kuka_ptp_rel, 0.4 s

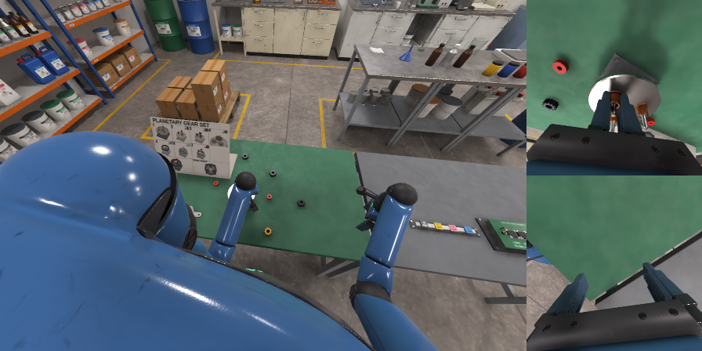R joints -4 21 94 3 -111 97, 561 -170 120, 6 6 -100, 100 -2 6, 94. L joints 12 -9 123 -10 -98 31, 406 326 84, 22 23 -95, -72 70 0, 17. Torso joints 722. Base. Camera 92 38 818, 50 31 -81, 53 -85 0

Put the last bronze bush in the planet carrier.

L: PTP_REL {A1 0.03, A2 -0.09, A3 -0.74, A4 -0.01, A5 0.81, A6 0.15}
L: GRIP(32.1)
